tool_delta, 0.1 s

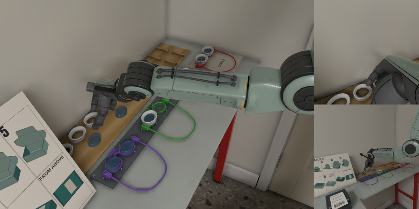R -179 623 661, -42 90 -9, -22 -1 98, 36, tips 20 18 149, 20 94 150, 8 52 89, -13 48 79. Base. Camera 1428, 0 66 75, 100 0 0

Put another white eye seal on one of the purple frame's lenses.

R529482515501500500499t500499500i500500500m500500499r500500499 B500500500
